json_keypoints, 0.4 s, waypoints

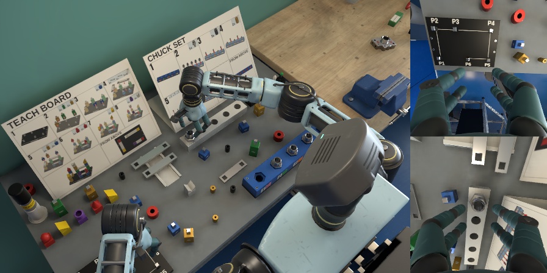R 588 -66 90, 1 0 -100, 99 13 1, 44, tips 19 -29 131, 19 31 131, -19 30 131, -19 -30 131. L 305 331 191, 0 0 -100, 4 -100 0, 44, tips 19 30 131, 19 -30 131, -19 -30 131, -19 30 131. Base. Camera -24 393 1119, 44 -37 -82, -64 -77 0
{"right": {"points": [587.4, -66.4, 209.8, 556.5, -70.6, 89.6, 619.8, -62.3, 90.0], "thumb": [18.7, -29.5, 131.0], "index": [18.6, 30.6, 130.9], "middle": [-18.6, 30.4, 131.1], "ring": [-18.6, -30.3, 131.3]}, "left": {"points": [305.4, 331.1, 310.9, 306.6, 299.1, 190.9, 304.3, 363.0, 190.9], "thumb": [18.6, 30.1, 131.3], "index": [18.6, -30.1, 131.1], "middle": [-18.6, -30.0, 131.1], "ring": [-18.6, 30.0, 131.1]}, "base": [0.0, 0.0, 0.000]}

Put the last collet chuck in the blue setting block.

{"right": {"points": [588.3, -68.2, 187.8, 564.9, -71.6, 67.6, 613.1, -65.4, 67.9], "thumb": [18.2, -20.7, 131.4], "index": [18.6, 24.0, 130.9], "middle": [-18.6, 22.5, 131.2], "ring": [-18.6, -22.4, 131.3]}, "left": {"points": [305.7, 330.9, 310.9, 306.8, 299.2, 190.9, 304.6, 362.6, 190.9], "thumb": [18.6, 30.2, 130.8], "index": [18.6, -30.3, 131.4], "middle": [-18.6, -30.3, 131.4], "ring": [-18.6, 30.3, 131.4]}, "base": [0.5, 1.0, 0.001]}
